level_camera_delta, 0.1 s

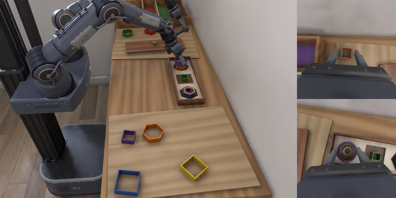R 159 685 1065, 44 89 15, 32 0 -95, 65. L 224 693 1499, 57 82 0, 0 0 -100, 53. Base. Camera 750, -1 67 74, 100 1 0

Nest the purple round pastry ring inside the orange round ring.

R500500498500500500495 L500499497 B500500500
